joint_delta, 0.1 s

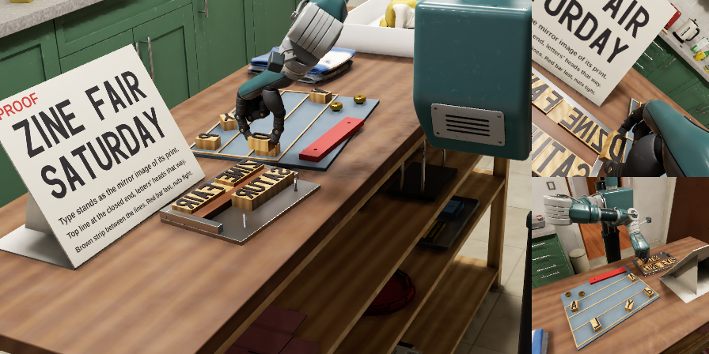R joints 104 34 -109 133 54 -82 106, 438 -21 84, 0 0 -100, 100 -2 0, 23, tips 15 21 124, 15 73 125, 7 45 63, -10 42 56, -22 42 51. Torso joints 665. Base. Camera -291 1236 664, 45 -79 -41, -88 -48 -5

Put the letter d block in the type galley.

R485386527464527448576485t501511498i501488498m500500500r500500500l500500500 B500500500
